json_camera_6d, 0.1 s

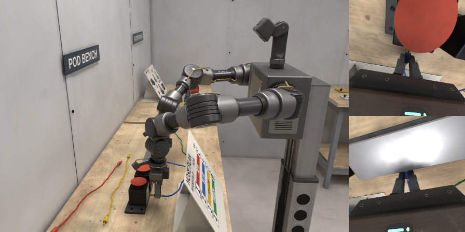R -56 218 1449, 0 95 33, 8 -33 94, 13. L -66 311 1181, -1 94 33, 8 -33 94, 13. Base. Camera 733, 0 -94 -33
{"right": {"position": [-0.056, 0.218, 1.449], "rotation": [-0.997, -0.026, 0.073, 0.078, -0.326, 0.942], "gripper": 0.013}, "left": {"position": [-0.066, 0.311, 1.181], "rotation": [-0.996, -0.036, 0.077, 0.084, -0.328, 0.941], "gripper": 0.013}, "base": [0.000, 0.000, 0.000]}

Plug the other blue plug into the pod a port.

{"right": {"position": [-0.059, 0.218, 1.449], "rotation": [-0.997, -0.030, 0.071, 0.077, -0.324, 0.943], "gripper": 0.000}, "left": {"position": [-0.066, 0.311, 1.181], "rotation": [-0.996, -0.035, 0.077, 0.084, -0.328, 0.941], "gripper": 0.000}, "base": [0.000, 0.000, 0.000]}
